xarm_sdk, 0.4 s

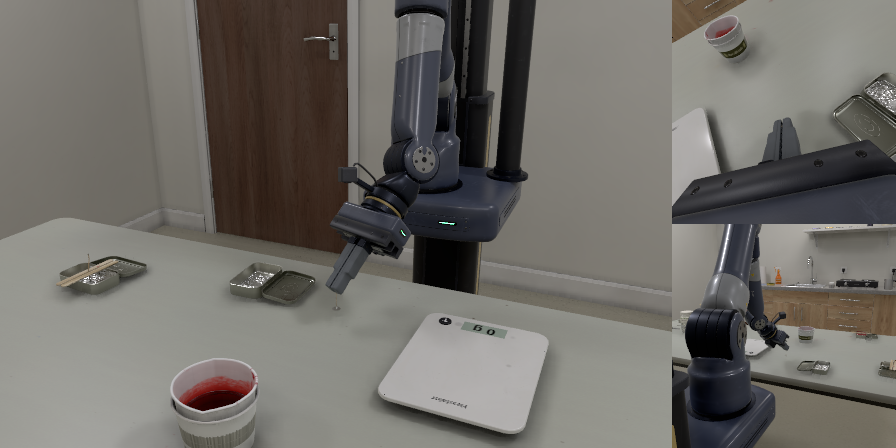R 549 28 58, 70 -25 -67, -33 -94 0, 1. Camera 1274 379 453, -84 -41 -35, -43 90 -1
arm.set_servo_cartesian([549.4, 28.0, 58.3, 179.9, -47.9, -19.2])
arm.set_gripper_position(7)

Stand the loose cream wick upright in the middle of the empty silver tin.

arm.set_servo_cartesian([549.5, 27.1, 71.6, 179.8, -47.8, -19.2])
arm.set_gripper_position(25)
